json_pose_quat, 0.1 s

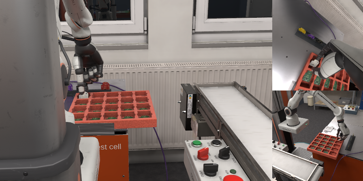R 686 -11 795, -38 0 -92, 92 -11 -38, 18, tips 22 39 177, 21 95 179, 9 62 103, -14 57 92, -30 55 83. Base. Camera -534 -179 1190, 95 -3 -31, -4 -100 -2
{"arm": {"position": [0.686, -0.011, 0.795], "rotation": [0.130, -0.729, -0.656, 0.147], "gripper": 0.018, "thumb": [0.022, 0.039, 0.177], "index": [0.021, 0.095, 0.179], "middle": [0.009, 0.062, 0.103], "ring": [-0.014, 0.057, 0.092], "little": [-0.030, 0.055, 0.083]}, "base": [0.000, 0.000, 0.000]}

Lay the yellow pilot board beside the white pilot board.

{"arm": {"position": [0.688, -0.011, 0.796], "gripper": 0.014, "thumb": [0.022, 0.041, 0.177], "index": [0.021, 0.091, 0.178], "middle": [0.009, 0.062, 0.105], "little": [-0.030, 0.055, 0.084]}}
